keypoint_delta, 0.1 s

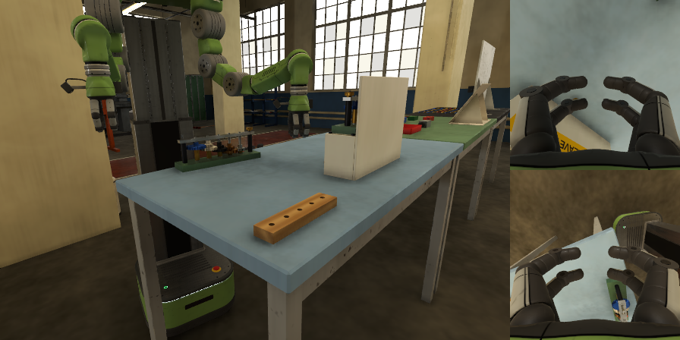R -420 97 794, 0 100 1, -40 0 92, 35, tips 18 -26 130, 18 25 131, -18 25 131, -18 -25 131. L 152 165 1008, 0 100 0, -7 0 100, 20, tips 19 18 130, 18 -18 131, -18 -18 131, -18 18 131. Base. Camera 1118, -1 27 96, 100 3 0

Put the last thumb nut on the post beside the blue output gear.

R500500500501500496498500504t500500500i500500500m500500500r500500500 L517506493507500503494499494t500501500i500500500m500500500r500501500 B500500500
